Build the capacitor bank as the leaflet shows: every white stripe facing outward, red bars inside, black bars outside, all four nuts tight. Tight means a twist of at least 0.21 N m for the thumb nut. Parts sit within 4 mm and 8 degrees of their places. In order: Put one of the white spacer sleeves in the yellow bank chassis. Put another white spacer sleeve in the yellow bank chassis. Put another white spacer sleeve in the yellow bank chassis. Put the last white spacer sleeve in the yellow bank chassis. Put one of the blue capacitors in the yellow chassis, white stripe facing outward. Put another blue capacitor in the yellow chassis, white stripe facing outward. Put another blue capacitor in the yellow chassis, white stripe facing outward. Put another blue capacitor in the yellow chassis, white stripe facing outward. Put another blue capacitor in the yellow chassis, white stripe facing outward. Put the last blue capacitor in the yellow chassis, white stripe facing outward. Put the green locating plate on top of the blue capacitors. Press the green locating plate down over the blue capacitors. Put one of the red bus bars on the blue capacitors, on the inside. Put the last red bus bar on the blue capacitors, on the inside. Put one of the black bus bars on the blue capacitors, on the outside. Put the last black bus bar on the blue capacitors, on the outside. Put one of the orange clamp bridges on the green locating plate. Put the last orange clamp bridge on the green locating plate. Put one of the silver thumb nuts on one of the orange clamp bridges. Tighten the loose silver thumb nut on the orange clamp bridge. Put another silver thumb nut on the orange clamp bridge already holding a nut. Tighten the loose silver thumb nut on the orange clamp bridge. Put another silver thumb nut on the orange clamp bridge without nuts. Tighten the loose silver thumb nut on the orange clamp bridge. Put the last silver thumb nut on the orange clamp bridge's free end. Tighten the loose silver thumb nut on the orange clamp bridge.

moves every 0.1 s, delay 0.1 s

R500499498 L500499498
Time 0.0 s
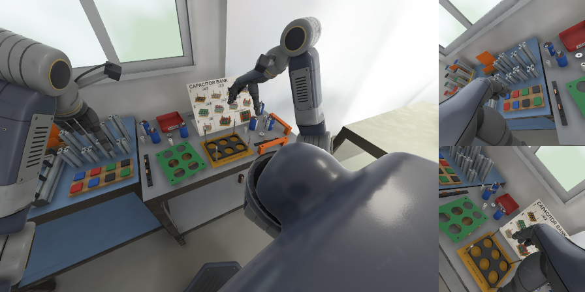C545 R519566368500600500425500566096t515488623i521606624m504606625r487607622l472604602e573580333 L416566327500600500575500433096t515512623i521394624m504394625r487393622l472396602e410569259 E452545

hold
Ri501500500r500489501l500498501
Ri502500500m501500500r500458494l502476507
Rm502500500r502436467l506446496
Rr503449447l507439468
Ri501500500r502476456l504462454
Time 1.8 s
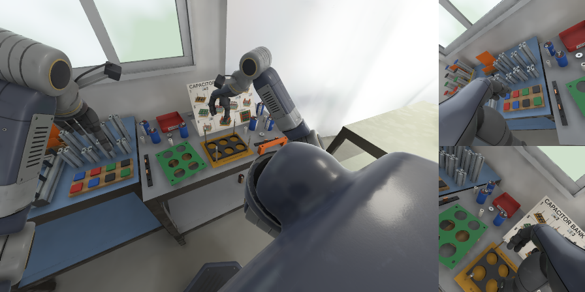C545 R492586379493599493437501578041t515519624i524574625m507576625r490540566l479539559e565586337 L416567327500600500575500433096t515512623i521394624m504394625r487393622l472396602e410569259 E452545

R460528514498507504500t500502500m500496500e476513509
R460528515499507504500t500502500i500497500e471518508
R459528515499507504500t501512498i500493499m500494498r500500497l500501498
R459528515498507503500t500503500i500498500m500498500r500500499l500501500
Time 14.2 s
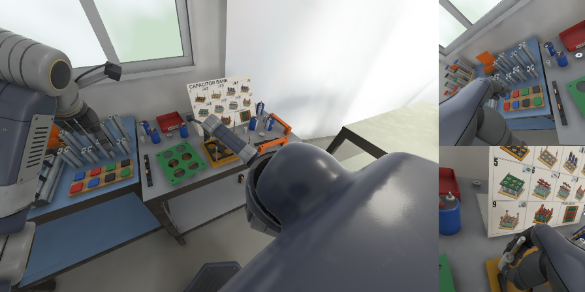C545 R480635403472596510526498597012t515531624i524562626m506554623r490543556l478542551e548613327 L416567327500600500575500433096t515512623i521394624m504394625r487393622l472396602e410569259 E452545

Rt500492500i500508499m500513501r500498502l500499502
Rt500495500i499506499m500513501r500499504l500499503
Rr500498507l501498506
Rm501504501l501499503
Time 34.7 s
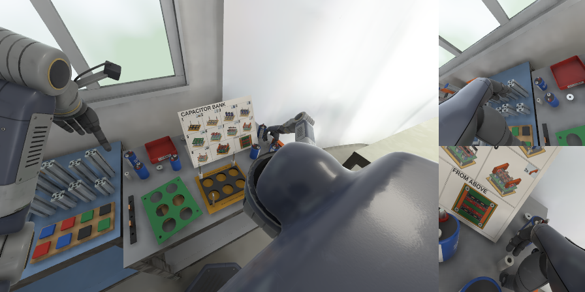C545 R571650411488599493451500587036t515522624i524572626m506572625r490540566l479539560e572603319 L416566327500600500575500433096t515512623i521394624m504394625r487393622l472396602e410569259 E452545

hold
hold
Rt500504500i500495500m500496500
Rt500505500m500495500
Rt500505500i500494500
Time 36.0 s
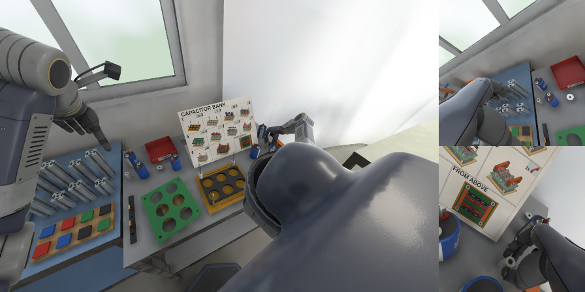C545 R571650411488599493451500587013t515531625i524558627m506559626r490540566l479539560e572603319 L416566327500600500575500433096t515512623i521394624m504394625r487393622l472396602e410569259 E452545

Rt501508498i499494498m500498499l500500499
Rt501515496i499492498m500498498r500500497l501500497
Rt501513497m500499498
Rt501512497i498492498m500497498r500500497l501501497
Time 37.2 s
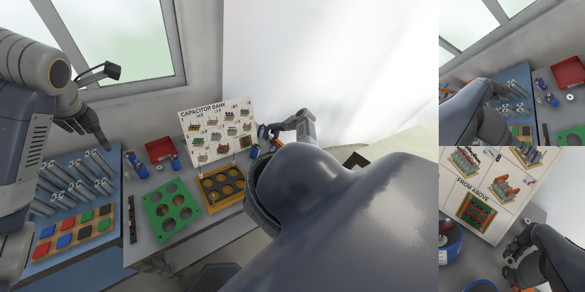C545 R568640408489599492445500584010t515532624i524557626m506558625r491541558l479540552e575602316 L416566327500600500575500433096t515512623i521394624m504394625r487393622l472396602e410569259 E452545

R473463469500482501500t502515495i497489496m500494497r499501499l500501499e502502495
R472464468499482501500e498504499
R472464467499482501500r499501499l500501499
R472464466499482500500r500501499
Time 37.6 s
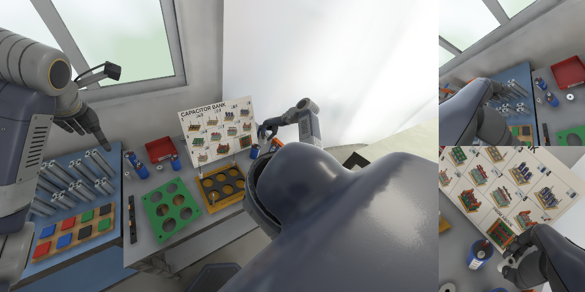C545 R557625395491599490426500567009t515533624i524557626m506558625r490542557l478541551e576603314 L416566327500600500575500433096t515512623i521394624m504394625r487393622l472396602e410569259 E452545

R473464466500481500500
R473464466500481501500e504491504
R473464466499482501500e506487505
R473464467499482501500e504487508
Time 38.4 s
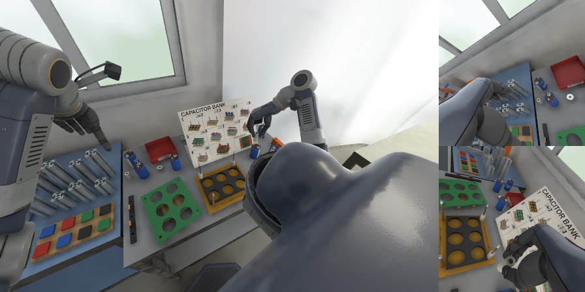C545 R534596367499599487402501518009t515533624i524557626m506558625r490543556l478542551e579595318 L416566327500600500575500433096t515512623i521394624m504394625r487393622l472396602e410569259 E452545

R473499467500481501500e501499500
R472507467500481501500e496506500
R471513467499481501500e494509499
R471516467499482501500e500502497
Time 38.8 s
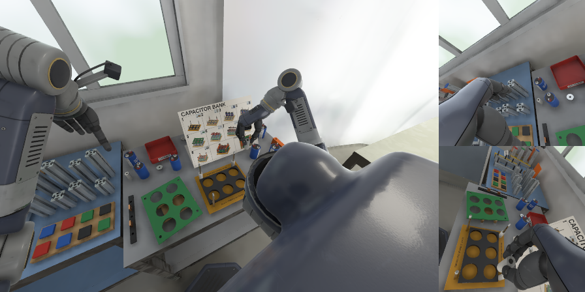C545 R521599351503599487401501486009t515533624i524557626m506558625r490543556l478542551e578597317 L416566327500600500575500433096t515512623i521394624m504394625r487393622l472396602e410569259 E452545

R472516466500482500500i498488496m500494498e503498498
R472515466500482500500e498501502
R471515467500481501500e497499506
R471515467499481501500e494500508
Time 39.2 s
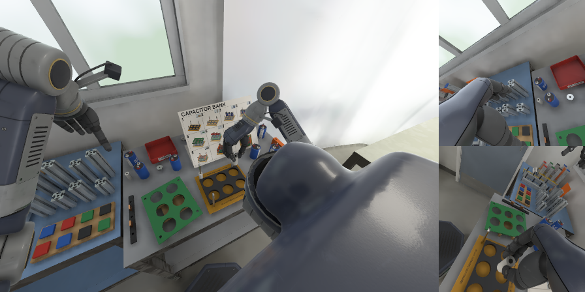C545 R510605339506599488407501462009t515533624i525556626m506558625r490543556l478542551e578597318 L416566327500600500575500433096t515512623i521394624m504394625r487393622l472396602e410569259 E452545

R471515466499482501500e492497512
R472515467500482501500e492495514
R474515469500483500500e487499516
R479512475500486500500e484503515
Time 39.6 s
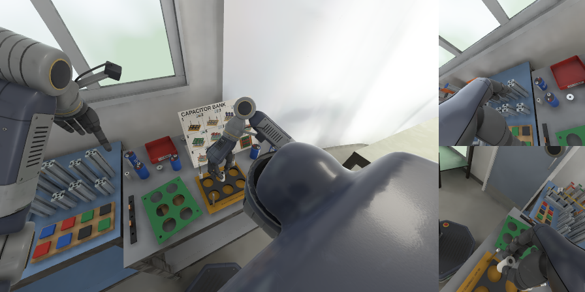C545 R498612325509599489421501438009t515533624i525556626m506558625r490543556l478542551e574595324 L416566327500600500575500433096t515512623i521394624m504394625r487393622l472396602e410569259 E452545

R484509481500490501500e486505510
R491505488500495501500
hold
R500500498i496489495
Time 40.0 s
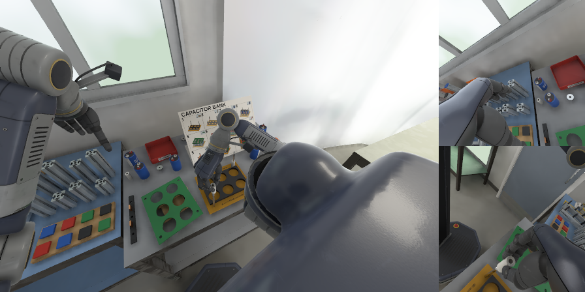C545 R492616318510599491430500429009t515533624i525556626m506558625r490543556l478542551e570597326 L416567327500600500575500433096t515512623i521394624m504394625r487393622l472396602e410569259 E452545

hold
hold
hold
R501500498500500501500
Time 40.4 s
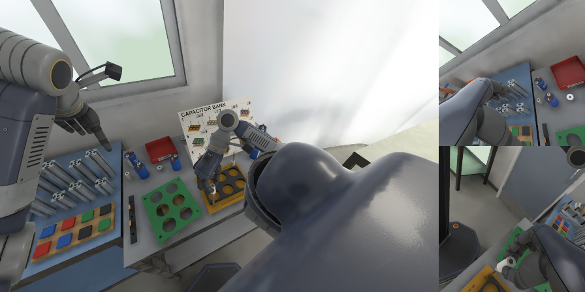C545 R492616318510599491430500429009t515533624i523556626m506557625r490543556l478542551e570597326 L416567327500600500575500433096t515512623i521394624m504394625r487393622l472396602e410569259 E452545

R502503497501500502500
R502505496501500503500
R501505497
R500505498500500501500
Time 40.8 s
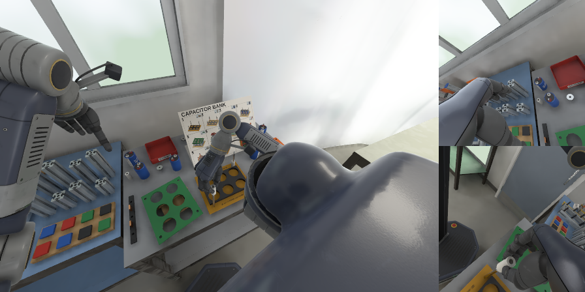C545 R493617317507599491430498429009t515533624i523556626m506557625r490543556l478542551e571600323 L416567327500600500575500433096t515512623i521394624m504394625r487393622l472396602e410569259 E452545

R500505499
R500505499
R501505499
R501504499
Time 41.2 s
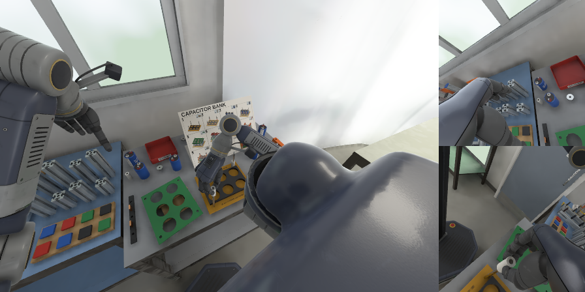C545 R493620317506599491430498429009t515532624i523556626m506557625r490543556l478542551e572601321 L416567327500600500575500433096t515512623i521394624m504394625r487393622l472396602e410569259 E452545

R501502498
R500501498
hold
hold
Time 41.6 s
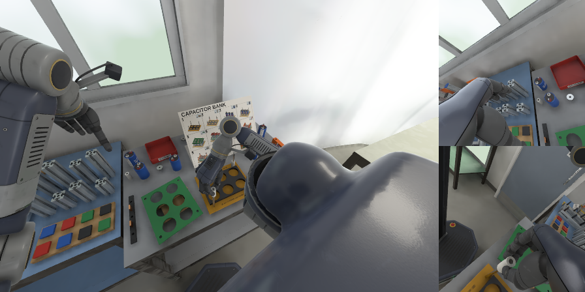C545 R493621318506599491430498429009t515532624i523556626m506557625r490543556l478542551e572602321 L416567327500600500575500433096t515512623i521394624m504394625r487393622l472396602e410569259 E452545

R500510499
R500522499
R500530499e501511488
R499536499e501512486
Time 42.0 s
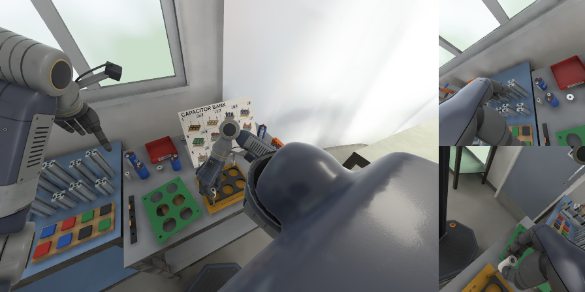C545 R493627318506599491430498429009t514532624i523555625m506558625r490543556l478542551e572605317 L416567327500600500575500433096t515512623i521394624m504394625r487393622l472396602e410569259 E452545

R499535499e500512485
R500534498
R500530498
R500523498
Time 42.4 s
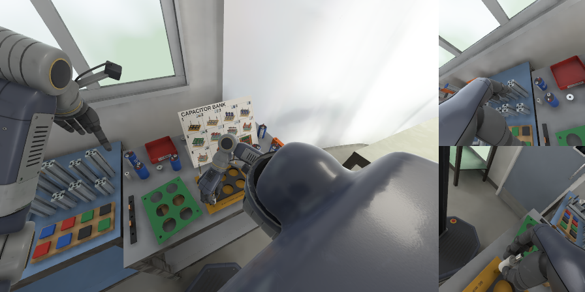C545 R493642317506599491430498429009t514532624i523555625m506558625r490543556l478542551e572610310 L416566327500600500575500433096t515512623i521394624m504394625r487393622l472396602e410569259 E452545

R500513498
Rt502514496
hold
hold
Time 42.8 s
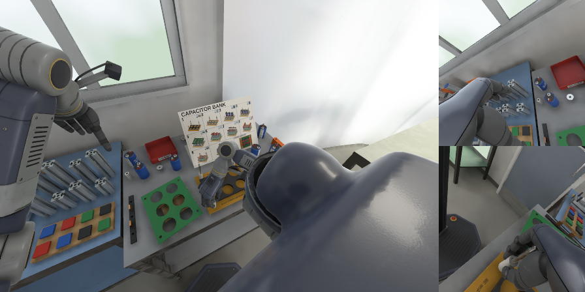C545 R493648317506599491430498429009t514532624i523555625m506558625r490543556l478542551e572611309 L416566327500600500575500433096t515512623i521394624m504394625r487393622l472396602e410569259 E452545

Rt501508498i499495498m500497499
R500499499t500501500i500501500m500501500
Rt500499500i500502500m500502500
Rt500498500i500503500m500503500
Rt500496500i500503500m500504500
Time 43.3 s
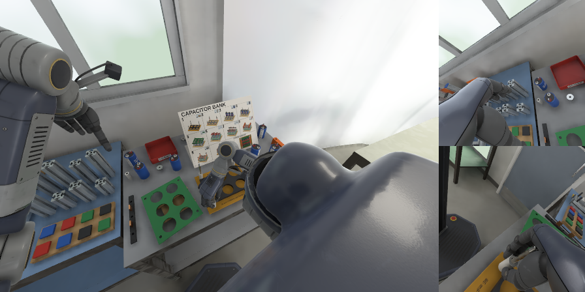C545 R493647317506599491430498429015t514529625i523558625m506560626r490543556l478542551e572611309 L416566327500600500575500433096t515512623i521394624m504394625r487393622l472396602e410569259 E452545

Rt500492500i500511500m500509500r500499502l500499501
Rt501494500i500511500r500497503l501497503
Rt501498500i500508500r500498506l500499504
Rr500499504l500499503
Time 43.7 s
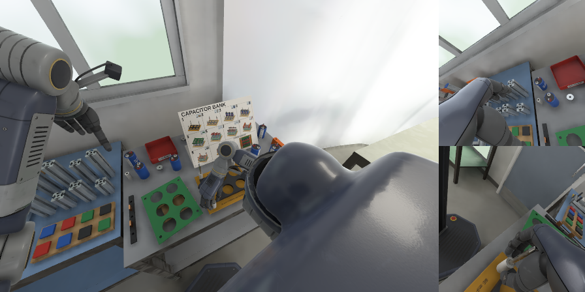C545 R493647317506599491430498429030t515523625i523568625m506568626r490540559l479540553e572611309 L416566327500600500575500433096t515512623i521394624m504394625r487393622l472396602e410569259 E452545

Rr500500503l500499506
Rr500500502
Rr500500502
R500492499r500500502
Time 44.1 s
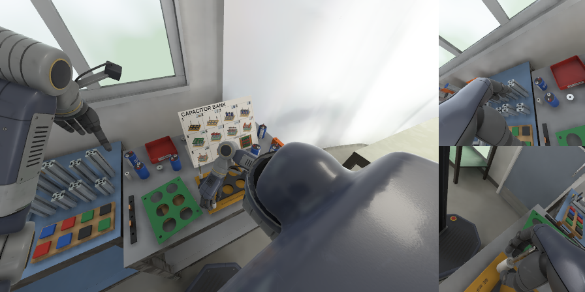C545 R493647317506599491430498429029t515525625i523569625m506569626r490540563l478539559e572611309 L416566327500600500575500433096t515512623i521394624m504394625r487393622l472396602e410569259 E452545

R501479499r500500502
R501465500r500500502
R500453500r500500502e499484523
R499448499e498479528
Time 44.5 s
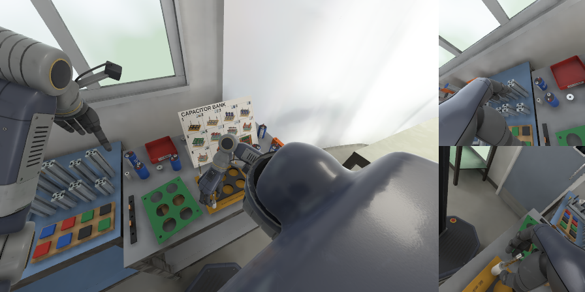C545 R493633318506599491430498429029t515525625i523569625m506569626r490540565l478539559e572607315 L416566327500600500575500433096t515512623i521394624m504394625r487393622l472396602e410569259 E452545

R499448499e497477529
R499454498
R500463498
R500475498
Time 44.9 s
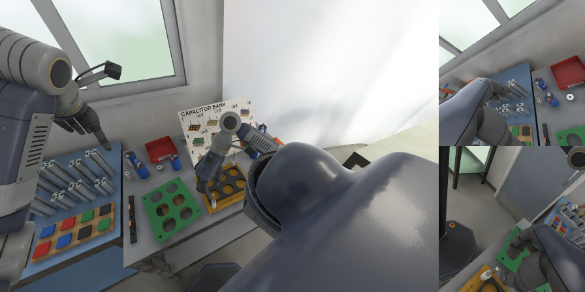C545 R493614318506599491430498429029t515525625i523569625m506569626r490540566l478539559e571598325 L416566327500600500575500433096t515512623i521394624m504394625r487393622l472396602e410569259 E452545

hold
hold
hold
hold
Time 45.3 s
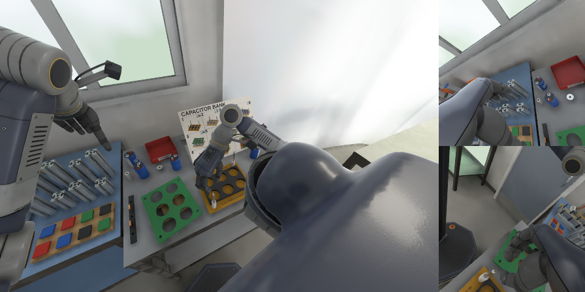C545 R492611318506599491430498429029t515525625i523569625m506569626r490540566l478539559e570597326 L416566327500600500575500433096t515512623i521394624m504394625r487393622l472396602e410569259 E452545

hold
R501500499
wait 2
R500499499
hold
B500500499
B501503491
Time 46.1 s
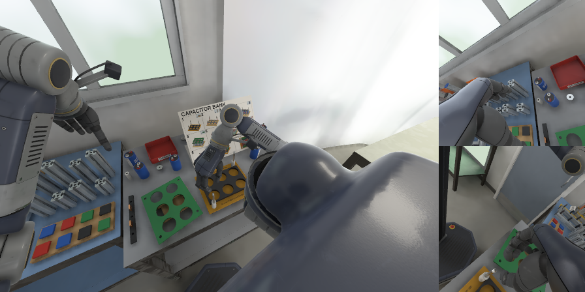C545 R493611318506599491430498429029t515525625i523569625m506569626r490540566l478539559e570597326 L416566327500600500575500433096t515512623i521394624m504394625r487393622l472396602e410569259 E452545

B503508476
B505513460
B507517447
B509521438
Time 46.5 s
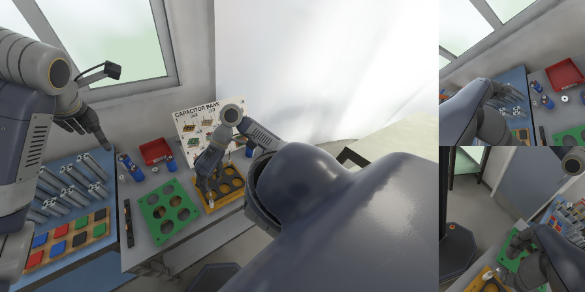C545 R492611318506599491430498429029t515525625i523569625m506569626r490540566l478539559e571597324 L416566327500600500575500433096t515512623i521394624m504394625r487393622l472396602e409569260 E452545

B510522433
B509522433
B508520438
B507517447
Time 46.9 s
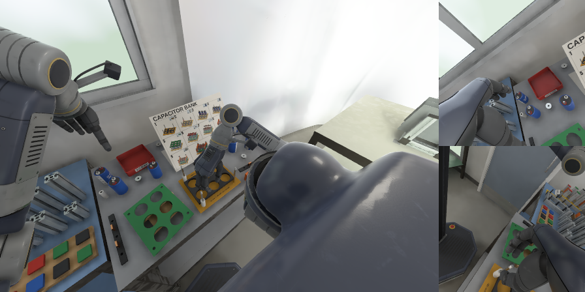C545 R493611318506599491430498429029t515525625i523569625m506569626r490540566l478539559e571597326 L416566327500600500575500433096t515512623i521394624m504394625r487393622l472396602e411569259 E452545

B506512460
B503507476
hold
hold
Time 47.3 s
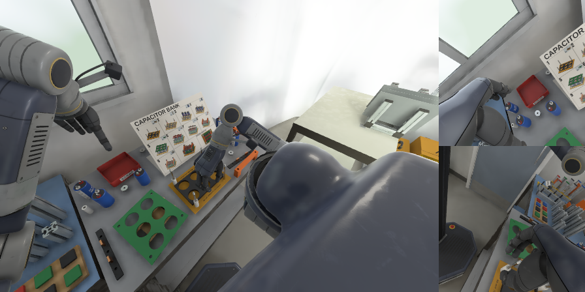C545 R493611318506599491430498429029t515525625i523569625m506569626r490540566l478539559e571597326 L416566327500600500575500433096t515512623i521394624m504394625r487393622l472396602e411569259 E452545

hold
hold
hold
R488500498500502500500t500498500i500502500m501502500 L494504487501500500500e485500488
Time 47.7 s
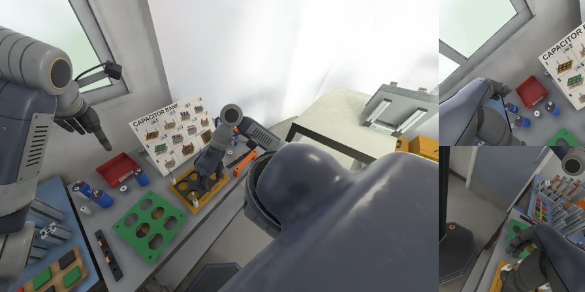C545 R493611318506599491430498429029t515525625i523569625m506569626r490540566l478539559e570597326 L416566327500600500575500433096t515512623i521394624m504394625r487393622l472396602e410569259 E452545

R475501497500505500500t500497500i500503500m501504500 L489509475502501500500e472503476
R462502496500508500500t500497500 L483513463502501500500e465508465
R453503496500510499500m500502500 L480515455502501500500e464513457
R449503496500510499500 L480515450503502500500e466515451
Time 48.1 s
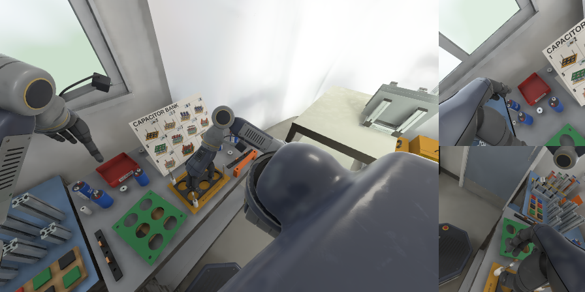C545 R480612317506599490424498435035t515522625i523572625m507572626r490540566l478539559e561596334 L411571316499600503574502433096t515512623i521394624m504394625r487393622l472396602e396572244 E452545

R448504496501511500500 L481516448503502499500e468513444
R448504496501511501500 L481516449503501499500e471506438
R449504496500511501500 L480515450502501500500e475502432
R448504497500511500500 L480516450502502500500e482500426
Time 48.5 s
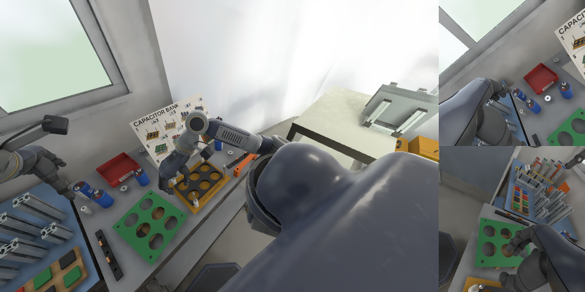C545 R458614316505599489415499448035t515522625i523572625m506572626r490540566l478539559e545593343 L403578294499600508572506431096t515512623i521394624m504394625r487393622l472396602e384576218 E452545

R447504498500511500500 L481517450503502500500e491503422
R447503497500511501500 L481517450503502499500e502515426
R448503496500512501500 L480516450503502499500e514529434
R449502496501512500500 L480515451503502500500e523535439
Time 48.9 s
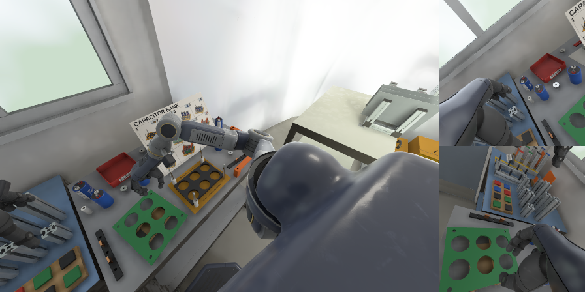C545 R432616315504599487406499465035t515522625i523572625m506572626r490540566l478539559e526590348 L393586271500599513570509429096t515512623i521394624m504394625r487393622l472396602e385582186 E452545

R449502496501511500500 L480515451503501500500
R448503497500511501500 L480515451502501500500
R448505498500511501500 L480516452502501500500
R449507498500511501500e457490491 L481517454503502500500
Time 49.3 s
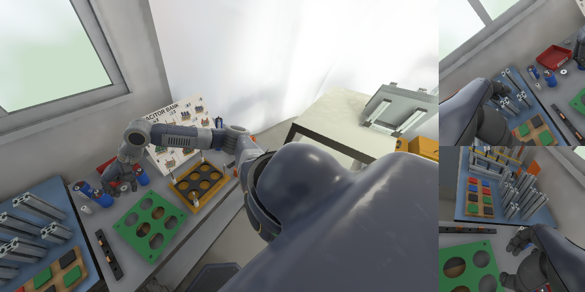C545 R412617313503599487402500478035t515522625i523572625m506572626r490540566l478539559e506586346 L385592253500599517569512428096t515512623i521394624m504394625r487393622l472396602e402599164 E452545

R450509498500511501500 L482516456503502500500
R452514499500511500500 L485513463502501500500
R453520499500511500500 L490509473501501500500
R455525500500510501500 L495504486
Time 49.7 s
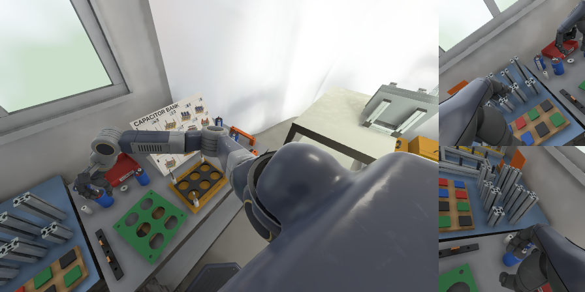C545 R390623312502599486400501494035t515522625i523572625m506572626r490540566l478539559e488584340 L378599235501598521567515427096t515512623i521394624m504394625r487393622l472396602e419610157 E452545

R457529500500509501500
R458530500501509501500
R460529500501509501500 L502499500
R467524500500508501500
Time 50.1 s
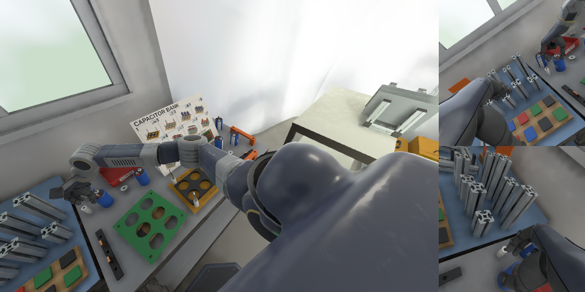C545 R368636311500599486400501508035t515522625i523572625m506572626r490540566l478539559e473585326 L377600233501598521567515427096t515512623i521394624m504394625r487393622l472396602e420610156 E452545

R477519500500506501500
R488510501501504501500
hold
hold
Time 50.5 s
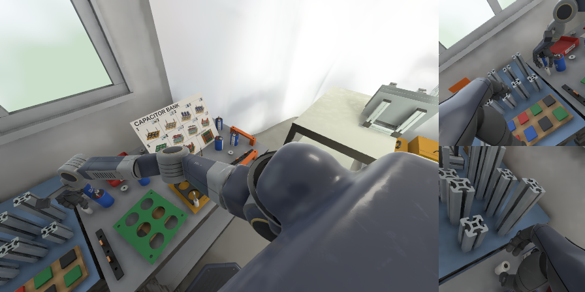C545 R362642311499599486401501514035t515522625i523572625m506572626r490540566l478539559e467585318 L377600233501598521567515427096t515512623i521394624m504394625r487393622l472396602e420610157 E452545

hold
hold
hold
R502499500
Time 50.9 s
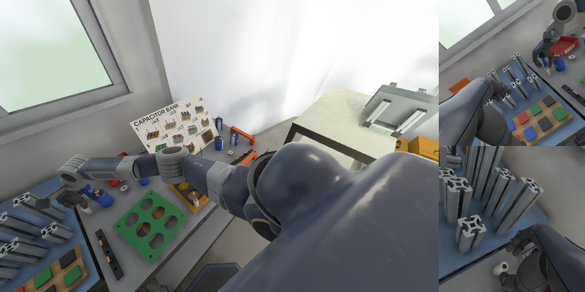C545 R361642311498599486401500514035t515522625i523572625m506572626r490540566l478539559e467585318 L377600233501598521567515427096t515512623i521394624m504394625r487393622l472396602e420610157 E452545

R503499501 L502499500
hold
hold
hold
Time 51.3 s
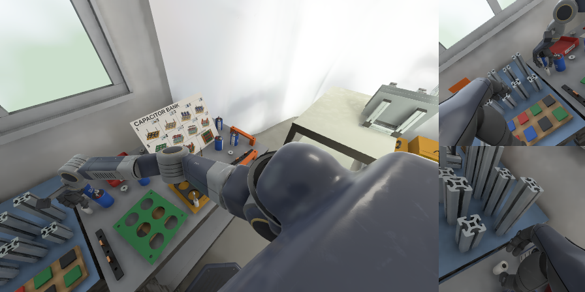C545 R362642312498599486401500515035t515522625i523572625m506572626r490540566l478539559e467585319 L377599233501598521567515427096t515512623i521394624m504394625r487393622l472396602e420610157 E452545

hold
R502507500
R502515501
R501518501
R501516501
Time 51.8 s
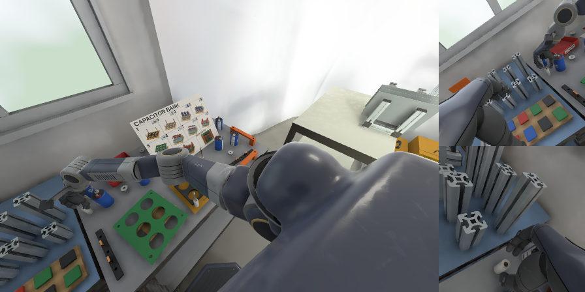C545 R362646312498599486401500515035t515522625i523572625m506572626r490540566l478539559e467587316 L377600233501598521567515427096t515512623i521394624m504394625r487393622l472396602e420610157 E452545

R502509500
hold
hold
R502499500
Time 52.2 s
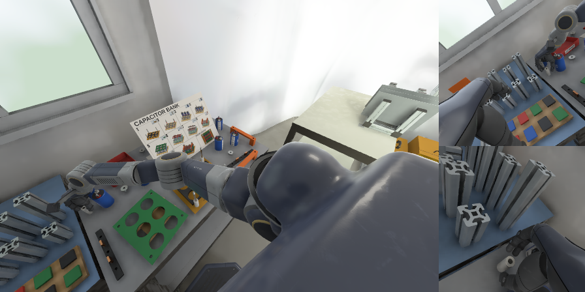C545 R362650312498599486401500515035t515522625i523572625m506572626r490540566l478539559e466588316 L377599233501598521567515427096t515512623i521394624m504394625r487393622l472396602e420610157 E452545

Rt500505500i500496500m500495500
Rt500506500i500495500m500494500
Rt500506500i500495500m500494500
Rt500505500i500495500m500494500
Rt500505500i500495500m500494500
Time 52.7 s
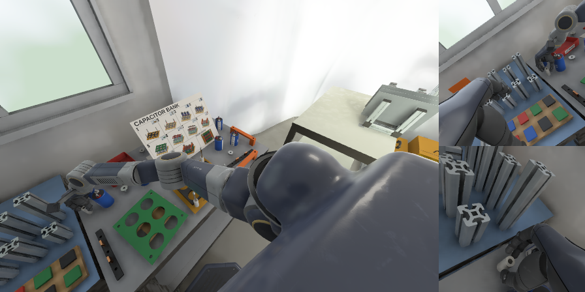C545 R362650312498599486401500515024t515527625i523567626m506566626r490540566l478539559e466588315 L377600233501598521567515427096t515512623i521394624m504394625r487393622l472396602e420610157 E452545

Rt500504500i500495500m500494500
Rt500505500i500494500m500494500
Rt500505500i500494500m500494500
Rt500501500i500494500m500494500
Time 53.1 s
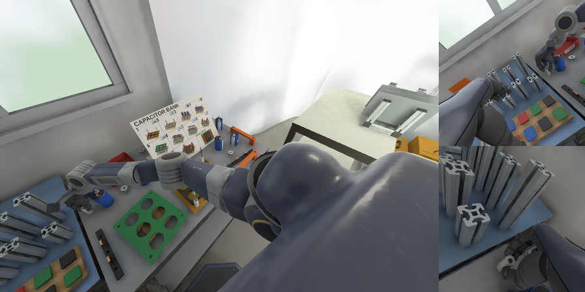C545 R362650312498599486401500515013t515532625i523561626m507559626r490540566l478539559e466588315 L377600233501598521567515427096t515512623i521394624m504394625r487393622l472396602e420610157 E452545

Rt500505498i500498499m500498498
Rt501512496i499496498m499496497r500501498l501501498
Rt502519493i499495497m499495496r500500497
Ri499493497m499493497l501501497
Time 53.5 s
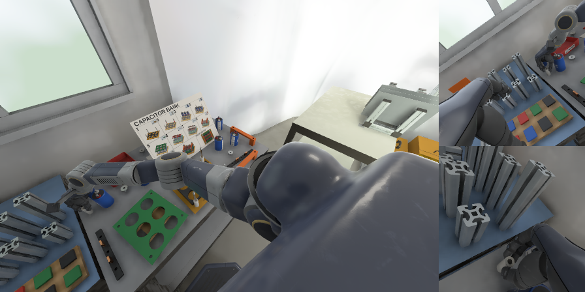C545 R362650312498599486401500515010t515533624i524560626m506558625r490540564l479539558e466588315 L377600233501598521567515427096t515512623i521394624m504394625r487393622l472396602e420610157 E452545

Rt501516495i499492497r500500497
Rt501514496i498491497m500492497r500500497l500500498
R502497500m500492496r500500497l500500498
R502489500r500500497l500500498e499493504
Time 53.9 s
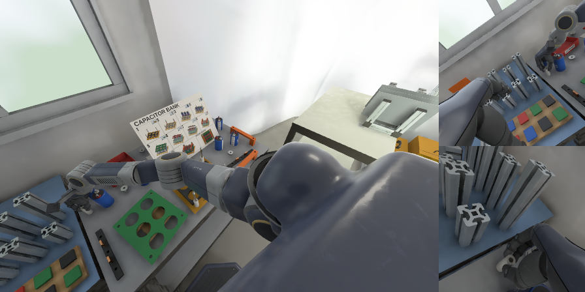C545 R362650312498599486401500515009t515534624i524559625m506558625r490540561l479540556e466588316 L377600233501598521567515427096t515512623i521394624m504394625r487393622l472396602e420610157 E452545

R502478500
R502464500t501515495r500501497l500501498
R503454500
R509450502499499500500
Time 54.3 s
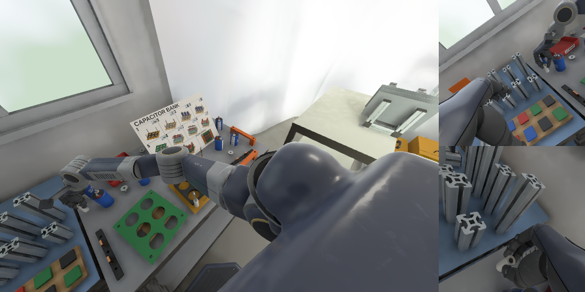C545 R362639312498599487401500515009t515534624i524559625m506558625r490541558l479540553e468582321 L377600233501598521567515427096t515512623i521394624m504394625r487393622l472396602e420610157 E452545

R518452504r499501499l500501498e513483523
R531465508500497500500e524489531 L502499500
R544480512500496500500
R552492515500495500500m500493497r500501499
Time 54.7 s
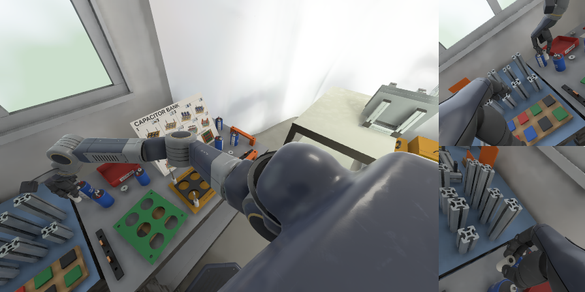C545 R371621315498599487401500511009t515534624i524559625m506558625r490542557l478542551e478578334 L378600233501598521567515427096t515512623i521394624m504394625r487393622l472396602e420610157 E452545

R554497515499495499500
R554500514499495499500
R553500513499495499500e547511519
R553498514500494499500e547508516
